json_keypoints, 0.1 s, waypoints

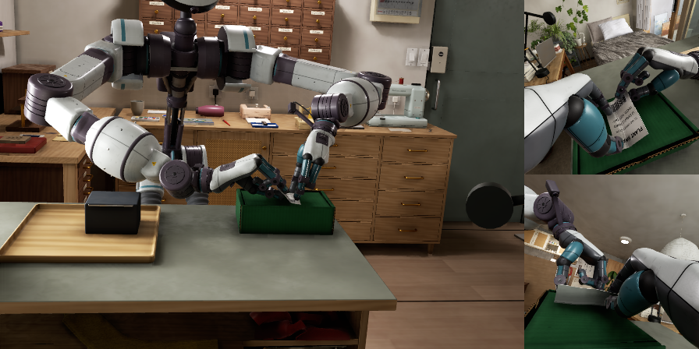R 832 135 962, 16 83 -53, 41 43 80, 0, tips 22 51 152, 25 67 154, 9 56 79. L 786 195 952, -3 -34 -94, -98 18 -3, 31, tips 22 -22 153, 22 -93 154, 8 -55 93. Base. Camera 2190 -319 1361, -93 28 -24, 27 96 6
{"right": {"points": [813.0, 35.1, 1025.5, 827.5, 130.8, 953.8, 835.7, 139.5, 969.9], "thumb": [21.8, 51.3, 152.1], "index": [25.1, 67.1, 154.0], "middle": [8.6, 56.1, 78.6]}, "left": {"points": [790.2, 236.7, 1065.1, 761.0, 200.1, 951.7, 811.2, 190.7, 953.3], "thumb": [21.8, -22.5, 153.1], "index": [21.6, -93.1, 154.5], "middle": [8.4, -54.8, 93.0]}, "base": [0.0, 0.0, 0.000]}

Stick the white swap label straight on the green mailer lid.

{"right": {"points": [816.3, 37.4, 1029.4, 830.7, 132.4, 956.9, 838.9, 141.3, 972.8], "thumb": [21.8, 52.3, 152.1], "index": [25.1, 67.1, 155.0], "middle": [8.6, 55.1, 79.4]}, "left": {"points": [790.9, 236.1, 1060.6, 761.2, 199.8, 947.3, 811.1, 190.5, 948.6], "thumb": [21.4, -23.4, 153.1], "index": [20.9, -93.8, 154.6], "middle": [8.3, -54.8, 93.1]}, "base": [-0.1, 0.0, 0.000]}
